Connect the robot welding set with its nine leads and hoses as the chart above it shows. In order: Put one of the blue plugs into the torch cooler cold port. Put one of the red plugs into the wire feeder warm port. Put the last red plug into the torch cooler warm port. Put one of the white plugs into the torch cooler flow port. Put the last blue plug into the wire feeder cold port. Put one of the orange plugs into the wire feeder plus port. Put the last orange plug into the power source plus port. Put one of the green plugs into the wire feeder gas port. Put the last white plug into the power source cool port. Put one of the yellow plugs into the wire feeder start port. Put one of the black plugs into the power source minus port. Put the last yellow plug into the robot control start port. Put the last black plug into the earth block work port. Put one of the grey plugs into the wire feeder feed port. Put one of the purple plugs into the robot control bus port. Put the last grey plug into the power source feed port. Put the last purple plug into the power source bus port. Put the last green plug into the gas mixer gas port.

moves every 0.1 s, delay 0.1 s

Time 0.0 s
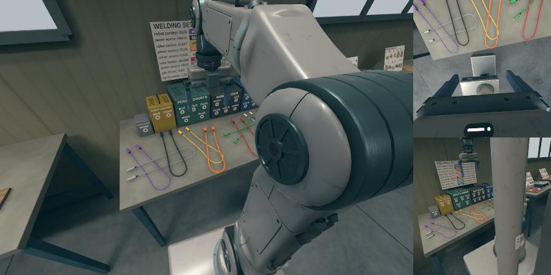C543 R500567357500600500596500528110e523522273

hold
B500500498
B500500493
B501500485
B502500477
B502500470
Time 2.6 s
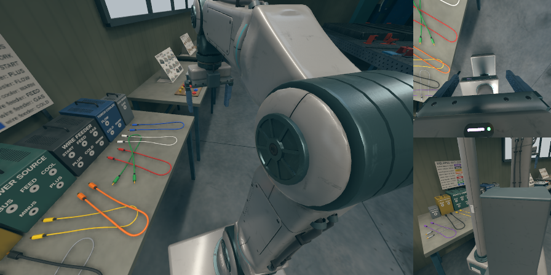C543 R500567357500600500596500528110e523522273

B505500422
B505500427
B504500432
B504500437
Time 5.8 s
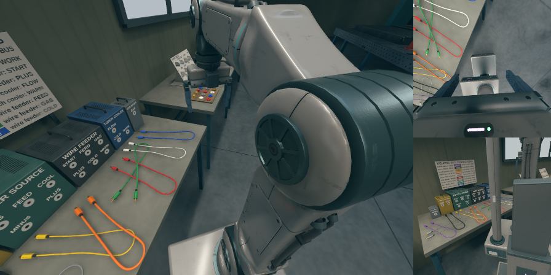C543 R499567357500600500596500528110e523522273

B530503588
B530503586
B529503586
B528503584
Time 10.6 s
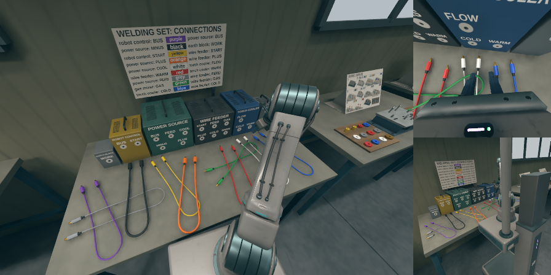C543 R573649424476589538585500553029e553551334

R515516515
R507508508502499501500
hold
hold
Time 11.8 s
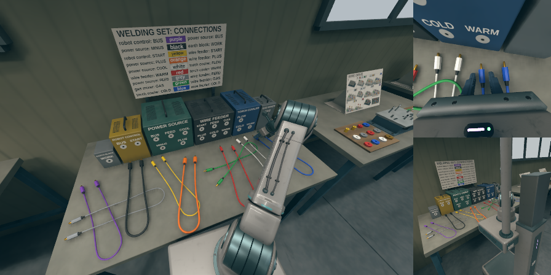C543 R580668432472587541582500557029e564567343

hold
hold
R500499500500500500470
hold
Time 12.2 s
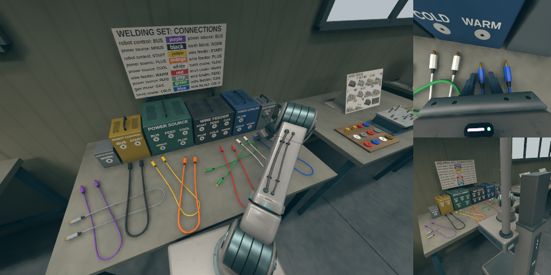C543 R580670432472587541582500557029e565569343

hold
hold
hold
hold
R493490498500502500500
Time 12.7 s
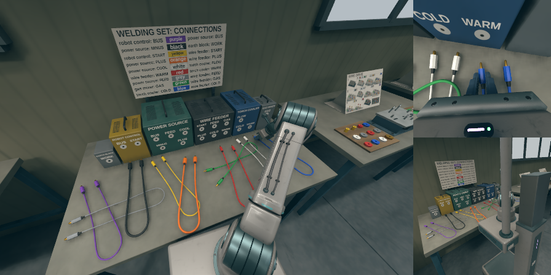C543 R580670432472587541582500557015e565569343

R485479495500505500500
R474470493500509500500
R467470491500511500500
R460481489499513500500
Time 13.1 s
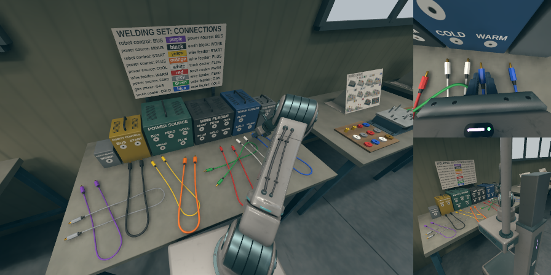C543 R573662430475586544587500549015e560561340

R459493489499514500500
R467500496500511500500
R479501503500506500500
R491501504
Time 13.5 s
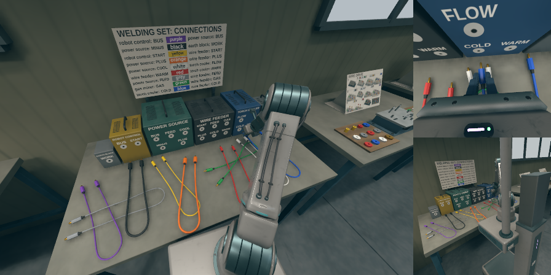C543 R559658427483587547594500534015e548550336

R497500502500501500500
hold
hold
hold
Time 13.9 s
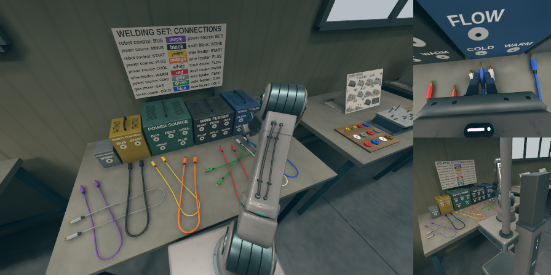C543 R557658428484587547595500532015e546550336

R499502507
R498504513
R497504515500501500500
R496503513
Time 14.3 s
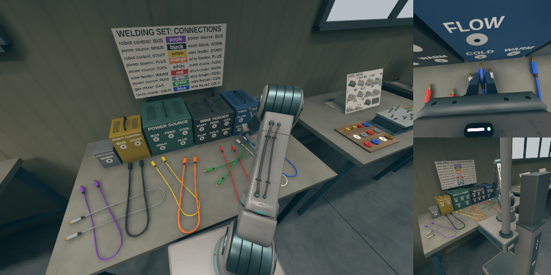C543 R556659431484587547595500532015e546552338

R495500512
R496500512
R496500511
R496500512
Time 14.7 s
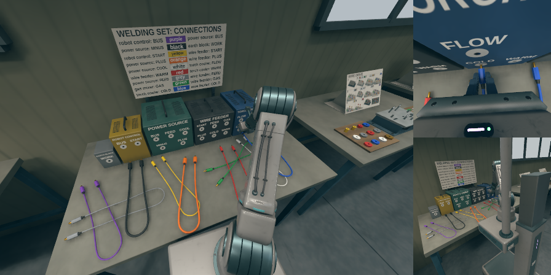C543 R555660437484587547595500532015e543555342

R496500513
R495500515
R496500513
R497500511
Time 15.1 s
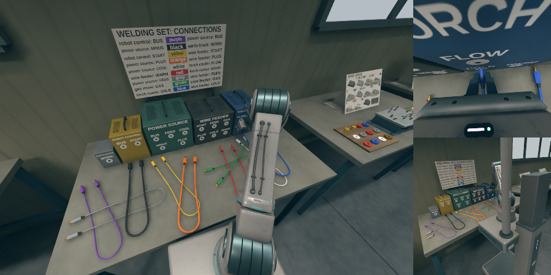C543 R554660439484588545595501532015e542557344

hold
R496500511
R497500510
R498500506
R500500501
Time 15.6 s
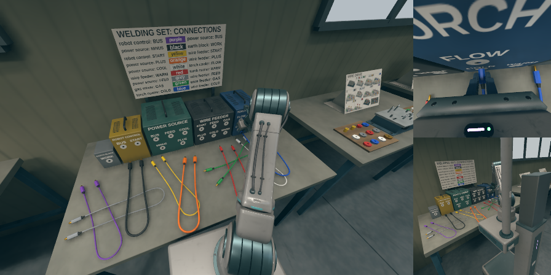C543 R554660439484588545595501532015e541557345

R500500500
R500500500
hold
hold
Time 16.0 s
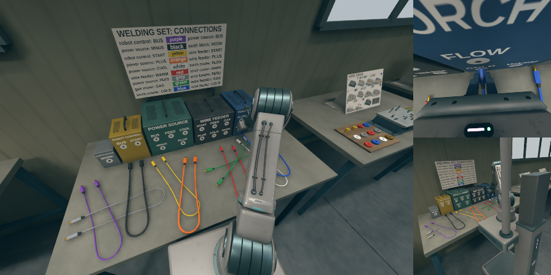C543 R554660438484587547595500531015e543556343

R500500500500500500514
hold
R501500500
hold
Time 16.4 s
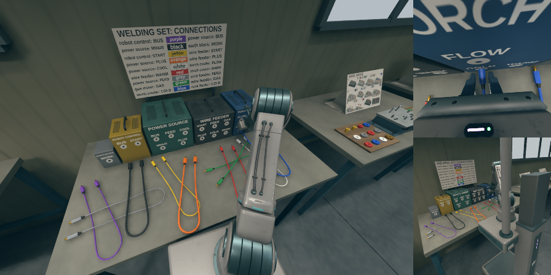C543 R554660438485587547595500531029e543556343

R501495497
R502486492
R497483482500501500500
R489488471498503500500e486478481
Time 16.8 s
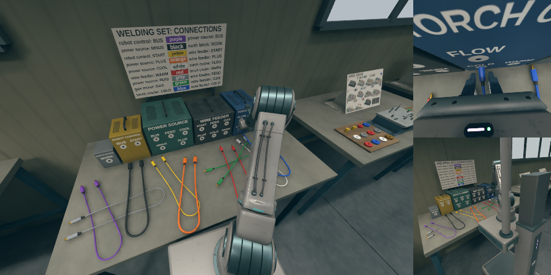C543 R555656436485587547595500531029e543554341

R480497463496504499500
R476503460496504499500
R477506460496504499500
R479506462496504499500
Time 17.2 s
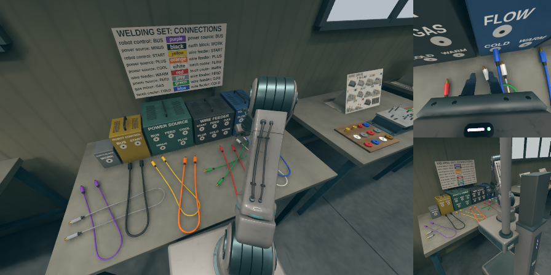C543 R547655421488589544597500526029e537545333

R481505469496503499500
R486504478497503499500
R493503487
hold
